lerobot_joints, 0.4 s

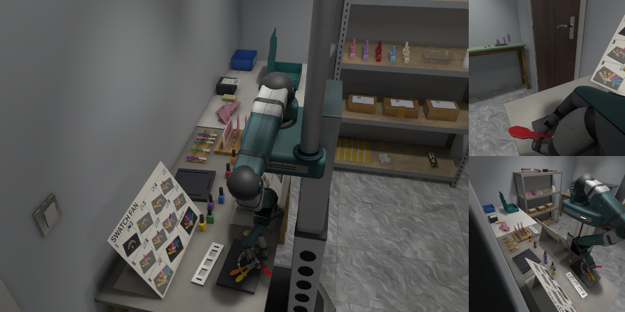R joints -82 107 121 -102 57, 58 264 74, -44 51 -74, 76 65 0, 0, tips 15 35 124, 16 56 126, 6 44 67. Torso joints 935. Base. Camera -74 1110 1193, 20 -77 -60, -97 -23 -3
{"j1.pos": -82.5, "j2.pos": 107.0, "j3.pos": 120.8, "j4.pos": -101.7, "j5.pos": 57.0, "grip.pos": 0, "thumb_x.pos": 15.1, "thumb_y.pos": 34.8, "thumb_z.pos": 124.2, "index_x.pos": 16.0, "index_y.pos": 56.4, "index_z.pos": 125.5, "middle_x.pos": 6.5, "middle_y.pos": 43.7, "middle_z.pos": 67.2, "t1.pos": 934.5, "forward.pos": 0.0, "left.pos": 0.0, "turn_left.pos": 0.0}

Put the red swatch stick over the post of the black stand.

{"j1.pos": -82.2, "j2.pos": 107.3, "j3.pos": 120.0, "j4.pos": -101.2, "j5.pos": 56.9, "grip.pos": 0, "thumb_x.pos": 16.1, "thumb_y.pos": 39.8, "thumb_z.pos": 123.0, "index_x.pos": 17.0, "index_y.pos": 51.4, "index_z.pos": 124.5, "middle_x.pos": 6.5, "middle_y.pos": 43.7, "middle_z.pos": 67.3, "t1.pos": 934.5, "forward.pos": 0.2, "left.pos": 0.0, "turn_left.pos": 0.0}
